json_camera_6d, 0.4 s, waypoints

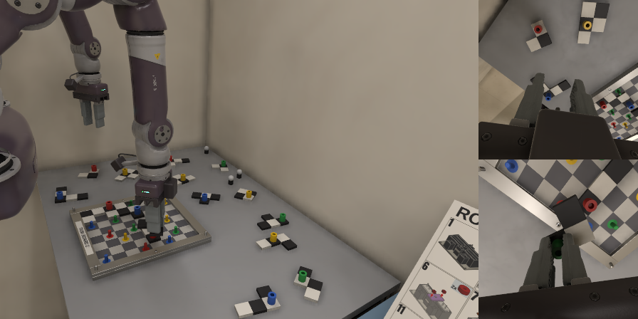R -188 145 758, -7 92 39, 13 -38 92, 15. L -455 -117 1054, -7 92 39, 93 20 -31, 36. Base. Camera 533, 7 -92 -39
{"right": {"position": [-0.188, 0.145, 0.758], "rotation": [-0.989, -0.116, 0.097, 0.134, -0.376, 0.917], "gripper": 0.015}, "left": {"position": [-0.455, -0.117, 1.054], "rotation": [0.363, -0.341, 0.867, 0.929, 0.199, -0.311], "gripper": 0.036}, "base": [0.000, 0.000, 0.000]}

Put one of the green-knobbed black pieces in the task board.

{"right": {"position": [-0.178, 0.133, 0.789], "rotation": [-0.844, -0.259, 0.470, 0.532, -0.292, 0.795], "gripper": 0.000}, "left": {"position": [-0.455, -0.117, 1.054], "rotation": [0.364, -0.340, 0.867, 0.929, 0.199, -0.312], "gripper": 0.036}, "base": [0.000, 0.000, 0.000]}
